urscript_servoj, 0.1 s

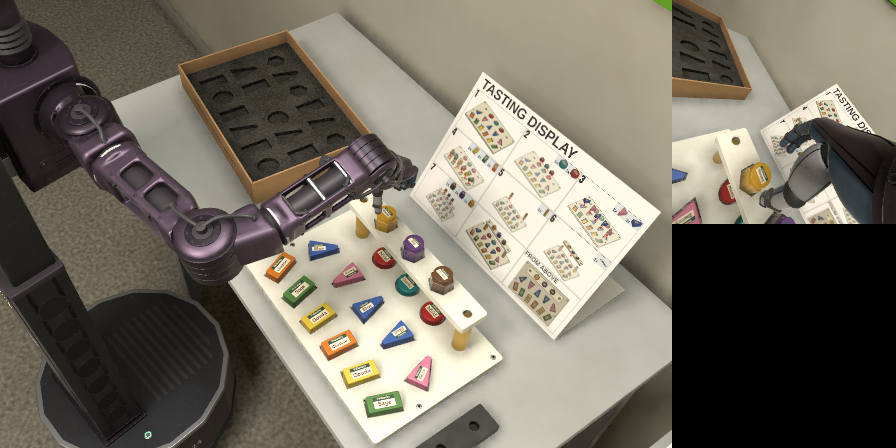R joints 98 96 -89 88 103 -65 -27, 410 -501 194, 0 -3 -100, 95 30 -1, 57, tips 12 4 104, 20 74 105, 5 74 105, -9 34 51, -18 34 46. Torso joints 692. Base. Camera -209 -1017 1119, 43 45 -78, 72 -69 0
servoj([1.7060, 1.6686, -1.5580, 1.5434, 1.8046, -1.1258, -0.4799])
rq_move(74)
set_thumb([0.012, 0.004, 0.104])
set_index([0.020, 0.074, 0.105])
set_middle([0.005, 0.074, 0.105])
set_ring([-0.009, 0.034, 0.051])
set_little([-0.018, 0.034, 0.046])
set_torso([0.692])
set_base([0.000, 0.000, 0.0000])

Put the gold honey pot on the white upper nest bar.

servoj([1.7582, 1.6909, -1.4380, 1.5989, 1.7742, -1.2893, -0.4058])
rq_move(72)
set_middle([0.005, 0.075, 0.105])
set_ring([-0.009, 0.033, 0.054])
set_little([-0.018, 0.034, 0.048])
set_base([0.000, 0.000, -0.0004])
